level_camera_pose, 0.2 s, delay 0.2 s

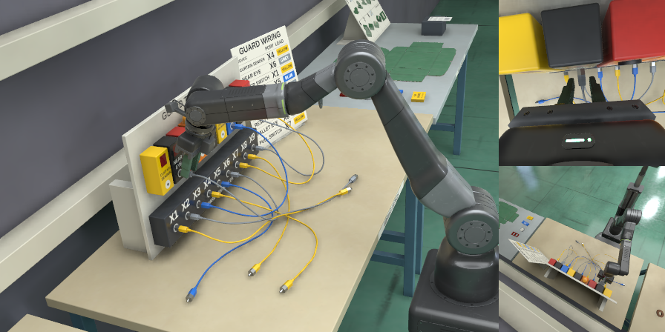R -223 693 1341, -33 93 16, 45 0 89, 28. Base. Camera 914, -5 46 89, 100 10 0
R444673585467593516545500589028 B500500500

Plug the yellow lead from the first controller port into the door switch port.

R457668586471593523562500579028
